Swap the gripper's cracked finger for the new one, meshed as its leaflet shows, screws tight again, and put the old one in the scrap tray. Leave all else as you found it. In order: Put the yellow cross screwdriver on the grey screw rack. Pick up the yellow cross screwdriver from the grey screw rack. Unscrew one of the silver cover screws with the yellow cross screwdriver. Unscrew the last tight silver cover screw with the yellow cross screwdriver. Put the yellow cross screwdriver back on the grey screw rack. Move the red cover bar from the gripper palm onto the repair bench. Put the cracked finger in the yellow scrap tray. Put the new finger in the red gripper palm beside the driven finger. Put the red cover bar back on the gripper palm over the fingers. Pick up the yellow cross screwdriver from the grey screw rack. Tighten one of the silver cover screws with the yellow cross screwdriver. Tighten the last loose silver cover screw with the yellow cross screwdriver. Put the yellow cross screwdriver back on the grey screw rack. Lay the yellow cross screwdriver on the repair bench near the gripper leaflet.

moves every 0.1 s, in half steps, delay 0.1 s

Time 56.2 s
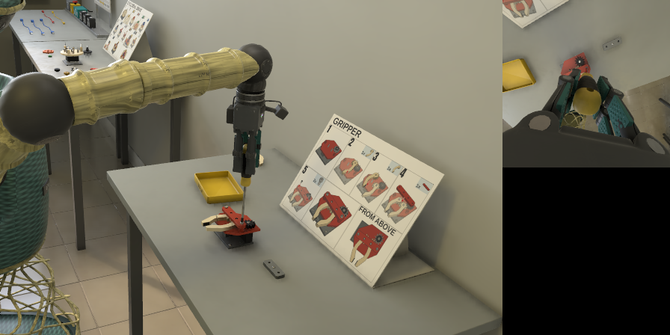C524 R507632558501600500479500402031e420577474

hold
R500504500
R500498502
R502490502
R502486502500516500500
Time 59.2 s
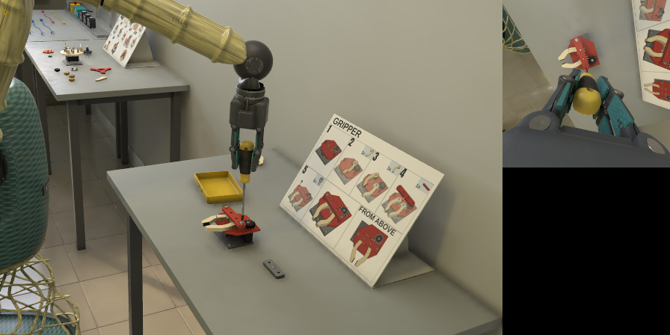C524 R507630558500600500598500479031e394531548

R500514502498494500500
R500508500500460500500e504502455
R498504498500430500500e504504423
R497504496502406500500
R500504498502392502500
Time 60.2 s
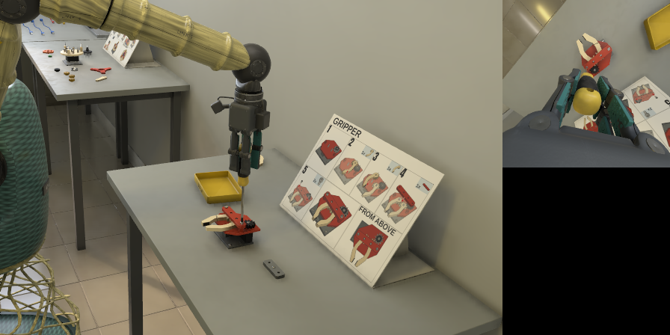C524 R506631558501600499540500592031e398538517

R502504498502384502500
R502504498502386500500e527552418
R502504500502386500500
R504504499502386502500
R502504500502384500500e530554438
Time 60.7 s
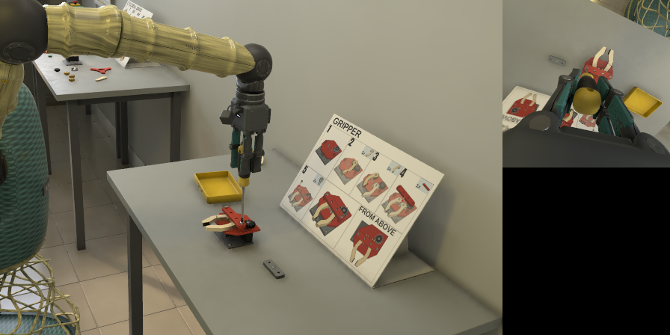C524 R507631557500600499439501579031e406550496

R500504502502384500500
R500504502502386500500e529556448
R501504504502386502500
R501504504500386502500
R500504502500388502500e528550464
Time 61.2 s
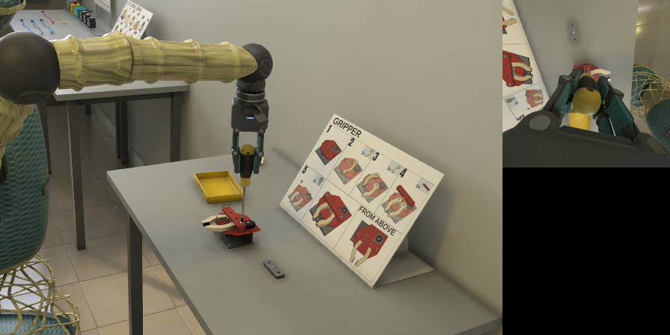C524 R507631558501600499401501485031e413563483

R500504502502390502500
R500504500502390502500
R498504500500396502500e519544475
R498504500500412502500
R500504498500434502500
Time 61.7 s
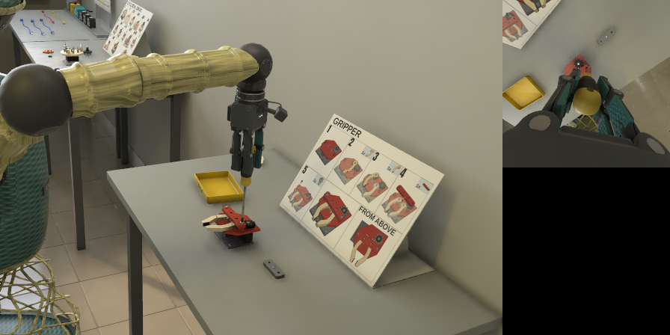C524 R507631558501600499459500409031e419574476

R500504498500464502500
hold
hold
R500496500
R502490500500504500500
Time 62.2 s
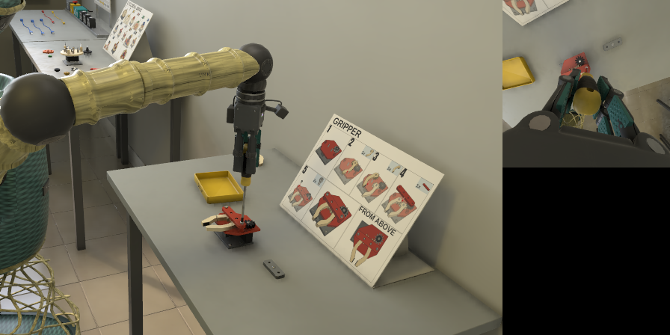C524 R507631558500600500480500402031e420577474

R502488500500528500500
R500490500500556500500e491482507
R500494500500582500500e487474512
R500498500500598500500
R500498500500604500500
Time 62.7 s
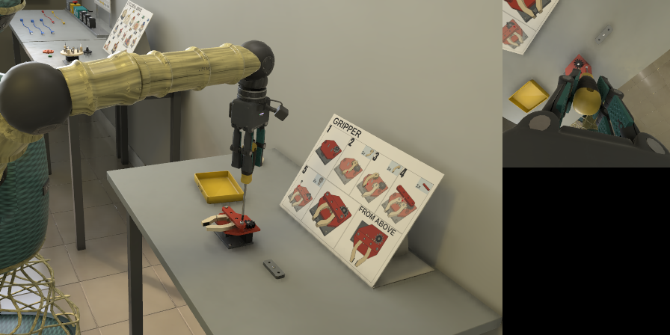C524 R507630558500600500437500423031e419573476

R498498498500608500500e477462521
R497498496500610500500
R499498496500610500500e476458529
R498496500500612500500
R496498501498612500500e473454542
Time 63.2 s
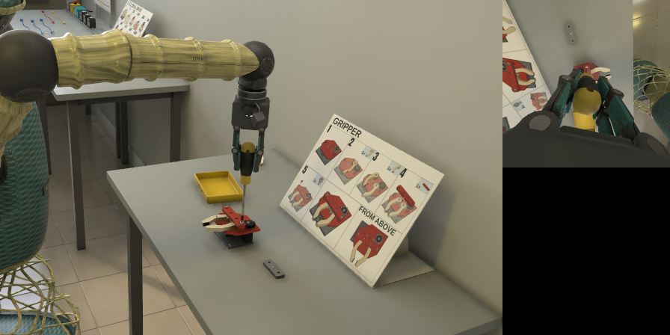C524 R507630557500600501400500504031e412562483

R496498501498612500500
R498500500500612500500e472452550
R498498502500612500500
R498498502500612500500e472452562
R498498502500612500500
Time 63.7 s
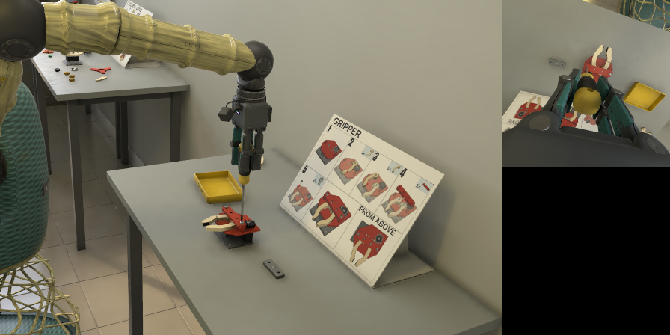C524 R507630557500600501466500594031e405549497

R496498503500612500500e473456574
R496498503498614500500
R498498502498614500500e477462588
R501498504500612500500
R500498502500612500500
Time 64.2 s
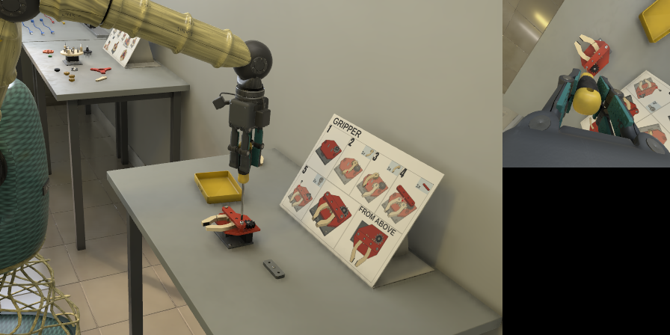C524 R506630557500600500558500581031e398537518

R500498502500612500500e483476599
R499498504498610500500
R500498502498596500500e490488590
R502498502498576498500
R500508500500546498500
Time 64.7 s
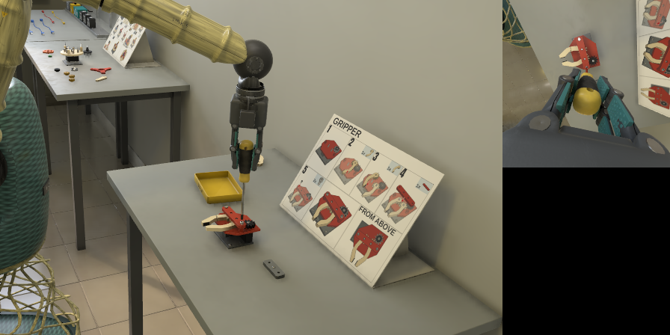C524 R506629558500600500599500486031e394532544

R498516502500514500500
R500514502500480500500
R500506500500448500500
R500504498500420500500e509508416
R500504498500398502500
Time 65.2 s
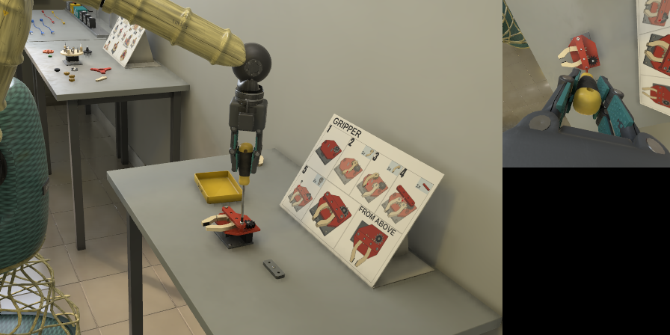C524 R506631558501600499600499498031e394532546

R499504496502388502500
R499504496502386502500e520528390
R500504498500384500500
R501504496500384500500e525538400
R502504498500386500500
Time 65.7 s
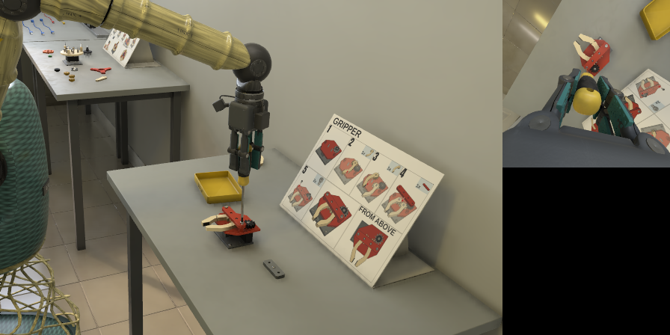C524 R506631558501600499551500586031e398537520

R502504498502386502500e528548410
R502504498502384502500
R504504497502386502500e530554421
R502504500502386500500
R502504502502384500500e530554436
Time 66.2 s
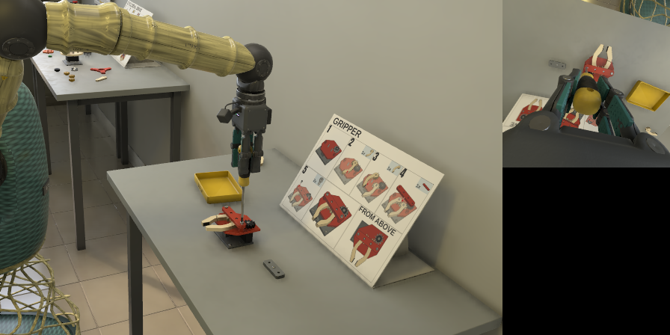C524 R507631557500600499450501587031e405549498

R502504502502384500500
R502504502502386502500e529556446
R500504502502386502500
R500504502502386502500
R500504502500388502500e527552462
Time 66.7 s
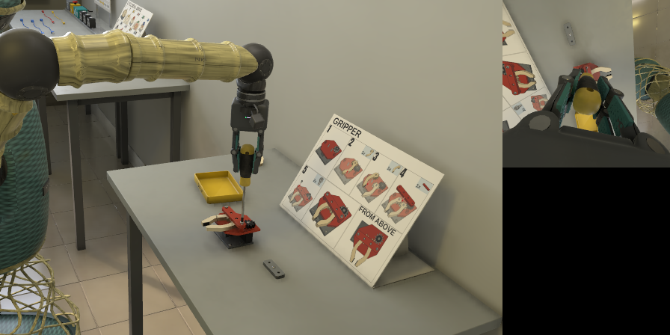C524 R507631558501600500400501497031e412562484

R500504502500388500500
R500504500502390502500
R498504500502392502500e520544471
R498504500500402500500
R498504500500418500500
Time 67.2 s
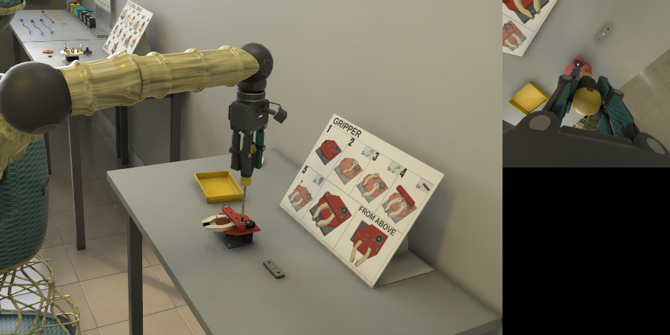C524 R507631558501600500450500413031e418573476

R498504500500446502500
R500504500500476502500
hold
hold
R502496498e503508496
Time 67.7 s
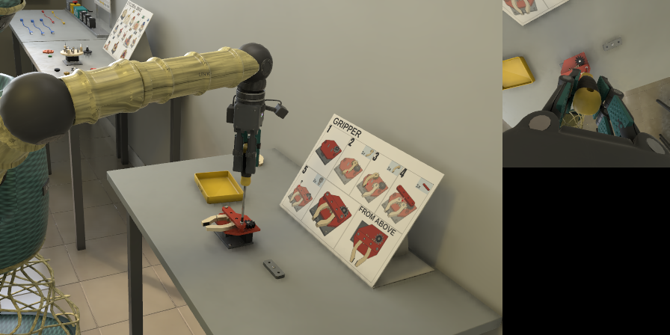C524 R507631558501600500481500402031e420577474

R502488498500504500500
R502488500500528500500
R500492500500556500500
R500496500500582500500
R500498498500600500500e482468516
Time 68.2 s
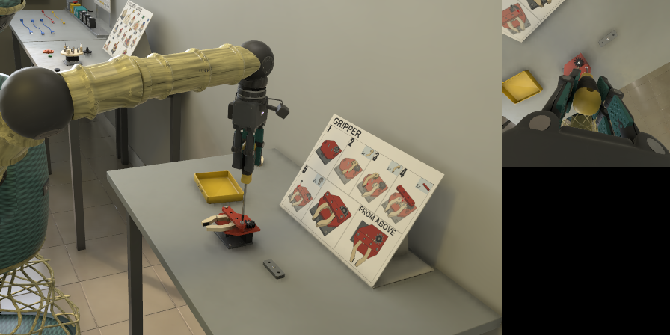C524 R507630558500600500453500412031e419575475

R500498498500606500500
R500498498500606500500
R498498500500608500500e477458525
R498498500500612498500
R498498498500612500500e474456534
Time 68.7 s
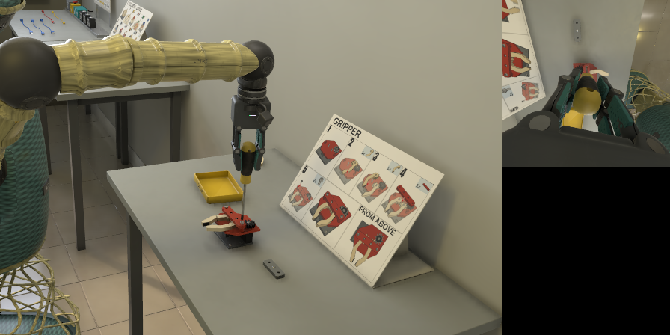C524 R507630557500600501400500494031e414565481

R496498501500612500500
R498498500500612500500e474454546
R496498503500612500500
R496498503500612500500e473452556
R496498503500612500500
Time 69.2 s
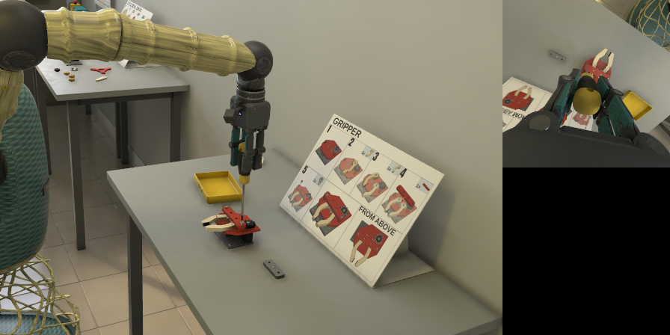C524 R507630557501600501447500585031e406552493

R498498502500612500500e473454568
R498498502500612500500
R498498502500614500500e476458580
R498498502500612500500
R500498502500612500500
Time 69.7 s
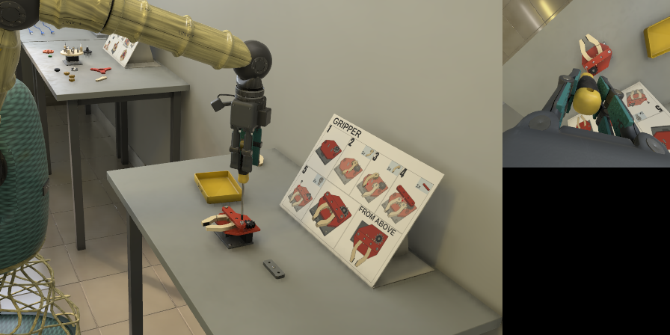C524 R506630557501600500549499587031e399540512

R501498504500612500500e483470597
R501498504498612500500
R500500502498610500500e487482601
R500498502500596500500
R500498502500576500500
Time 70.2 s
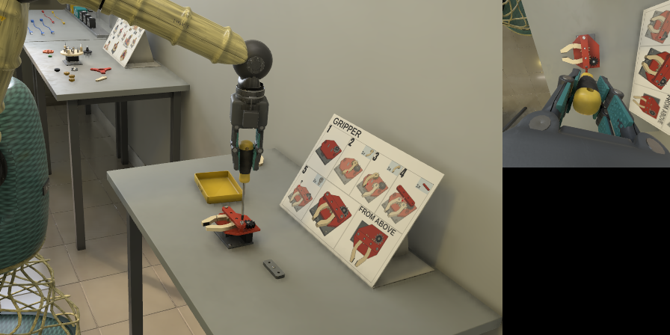C524 R506630558500600500600500501031e394532539

R500506500500546500500
R500518502
R500516500500480500500
R498506500500448500500
R498506500500418500500e509508418
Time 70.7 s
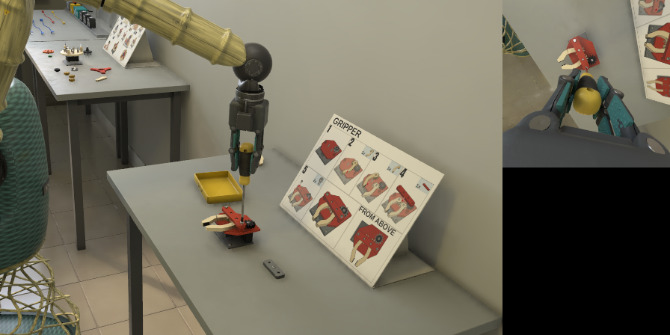C524 R506631558500600499599499484031e394532548

R500506498500398502500
R501506496500388502500
R499506496500386502500e520530388
R499506496500384500500
R501506496502384500500
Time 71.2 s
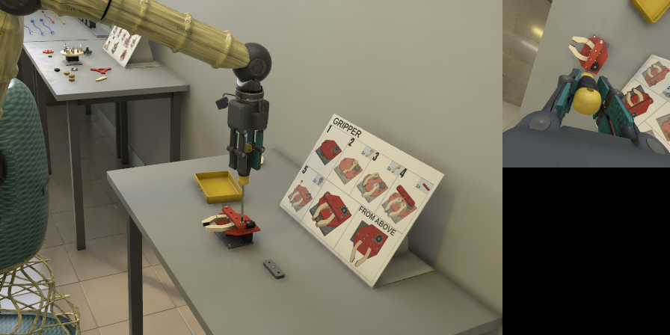C524 R506631558501600499569500572031e397536524

R501506496502386502500e528544406
R502506498500386502500
R504504497500384500500e529552417
R504504499502384500500
R504506499502386500500
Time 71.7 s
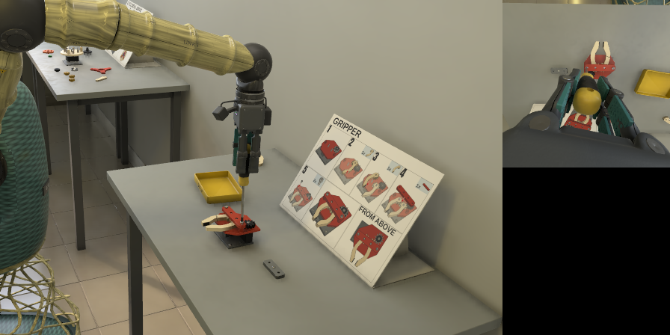C524 R506631557500600499469501595031e404547501

R502506502502386500500e530554436
R500506502502384500500
R502506500502384502500
R502506502502386502500e530554454
R501506504500386502500
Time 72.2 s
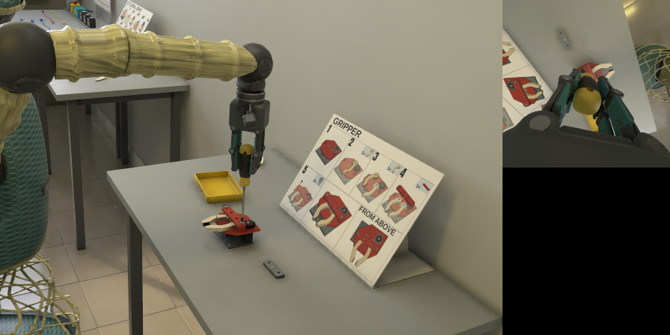C524 R507631557501600499402501518031e411559486

R501506504502386502500e527552462
R498506502502390502500
R500506500502392502500e522548469
R498506500500390500500
R498506498500402500500
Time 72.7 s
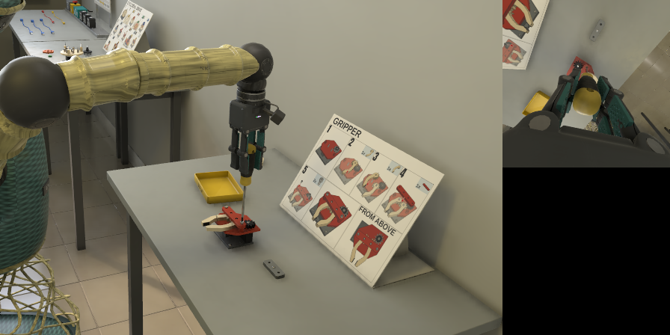C524 R507631558500600500434500425031e418572478

R500506498500418502500e517536480
R500504498500446502500
R502504498500476502500
hold
hold
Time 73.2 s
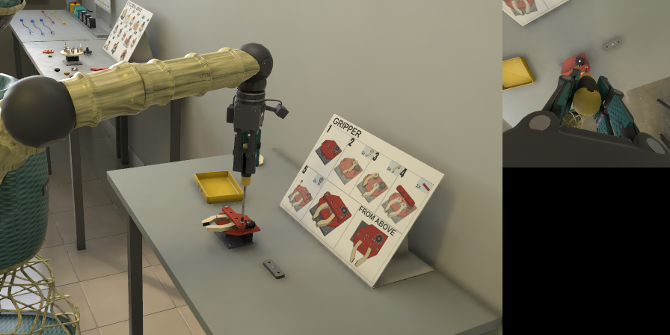C524 R507631558500600500480500402031e421578474

R500496500
R500490500500504500500
R500488500500528500500
R500492500500556500500
R502496500500582500500e488474514
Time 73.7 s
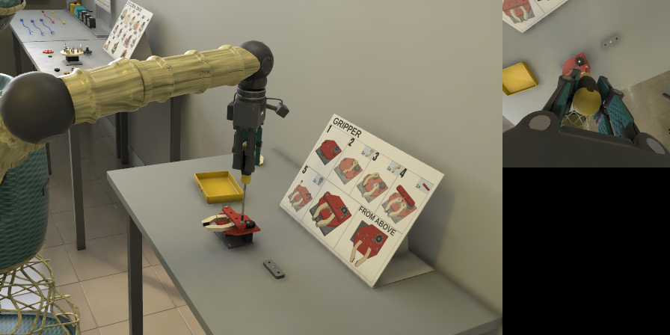C524 R507630558500600500472500404031e420577474

R502498502500598500500
R500498500500606500500
R498496498500608500500e477462521
R498496498500608500500
R500500498500610500500e478458529
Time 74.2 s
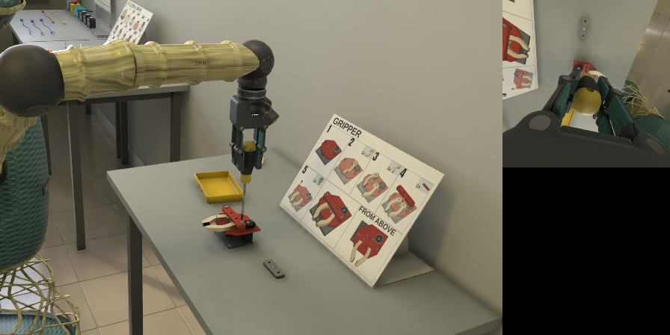C524 R507629557500600501404500473031e415568480

R498498500500612500500
R498498500498612500500e473454540
R498498500498612500500
R498498500500612500500
R498496500500612500500e473452552
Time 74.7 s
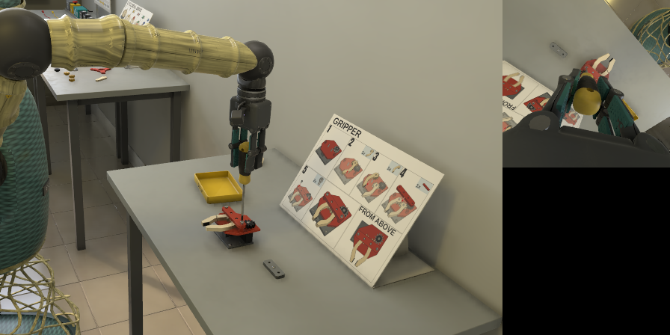C524 R507630557500600500430500571031e408555490

R498498500500614500500
R498500502500614500500e472454566
R496498503500612500500
R496496503498612500500e474456578
R498498502498612500500
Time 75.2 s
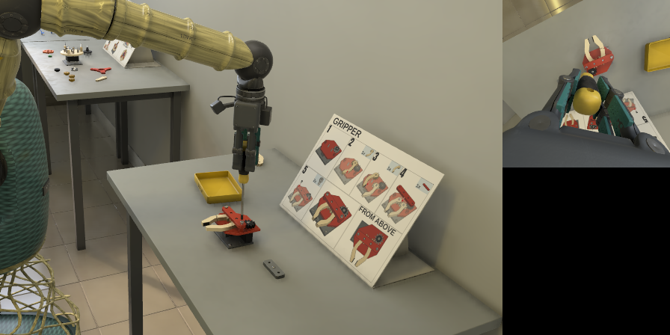C524 R506629557500600501529499596031e401542507

R501500504500612500500
R501500504500612500500e480470593
R500498502500612498500
R500498502500610500500e483480601
R498498502500596500500
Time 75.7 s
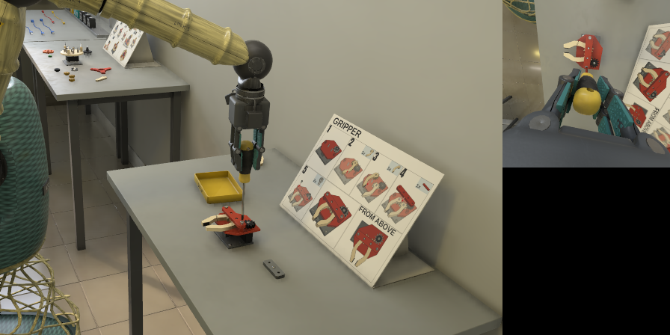C524 R507630558501600500598499520031e395533532

R500500502498576500500e493494571
R500508500498546500500
R500516500
R500514500500480500500
R500506500500448500500
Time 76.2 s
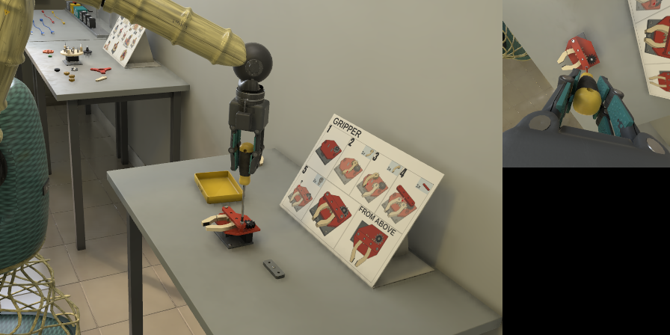C524 R507631558500600500597500474031e394532548

R500506500500418500500
R500506498500398502500e515516397
R500506498500388502500
R501506496502384502500
R502506498502384500500e523536396
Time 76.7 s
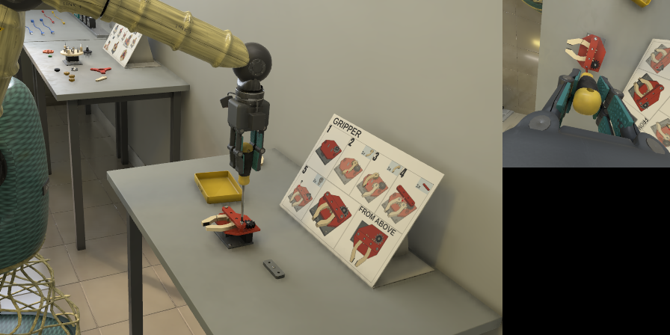C524 R506631558501600499583500556031e396534528

R500506498500386500500
R502506498500386500500e526544406
R502506498502384500500
R502506498502384502500
R502506500502384502500e530554423
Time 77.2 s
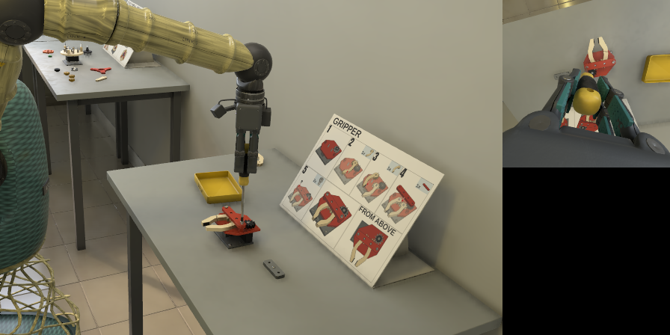C524 R507631557501600499490501600031e403544504

R502506502500386500500
R502506500502386502500e530556436
R502506500502384502500
R502506500502384502500e529558444
R500506502502386502500
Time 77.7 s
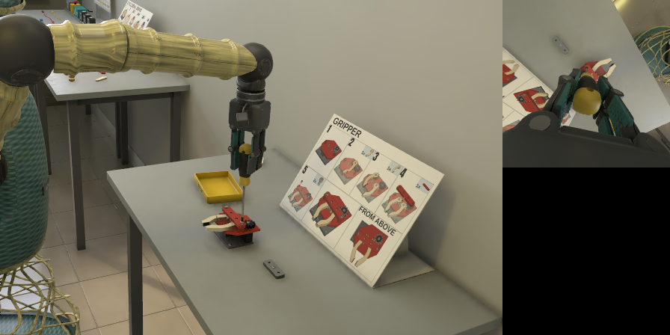C524 R507631557501600499408501539031e410557488

R500506502502386502500
R500506502502386502500e527552462
R500506502502388502500
R498506500500390502500
R498506502500390500500e523546473
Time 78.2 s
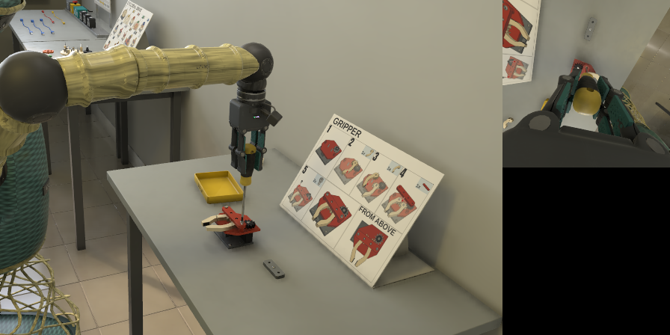C524 R507631558500600500420500439031e417570479

R498506500500402502500
R500506498502418502500
R500506498502444502500
R500506498500476502500
hold
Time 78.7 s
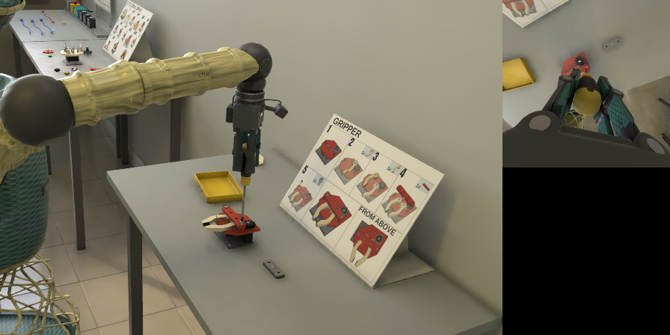C524 R507631558501600500480500402031e420578474

R500506500
hold
R500500500
R502492500
R502488498500514500500
R502490500500542500500e495490505
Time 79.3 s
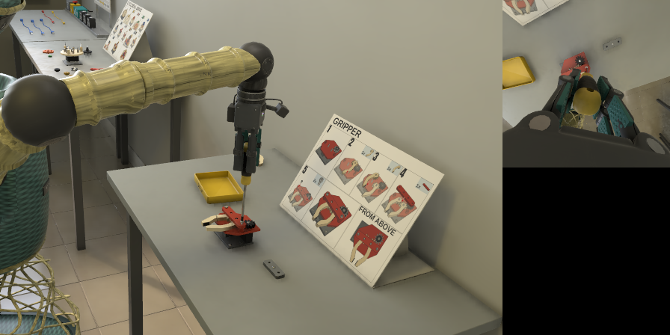C524 R507630558500600500479500402031e421578474

R500494500500568500500e491482509
R502498500500590500500
R500498500500600500500
R498498500500602498500e480464519
R498498498500604498500
